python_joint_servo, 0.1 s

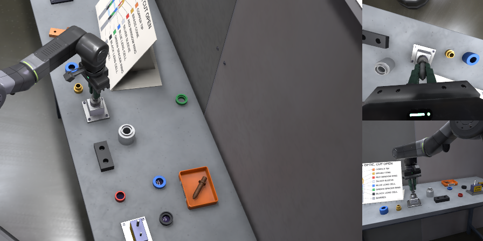R joints -42 47 48 0 85 14, 576 382 113, 0 0 -100, -47 88 0, 15. Torso joints 334. Camera 510 -647 1582, 19 51 -84, 98 -18 12
arm.servo_j([-0.740, 0.828, 0.838, 0.000, 1.475, 0.245])
arm.gripper.move(0.015)
torso.move(0.334)

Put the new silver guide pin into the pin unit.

arm.servo_j([-0.740, 0.832, 0.838, 0.000, 1.474, 0.245])
arm.gripper.move(0.000)
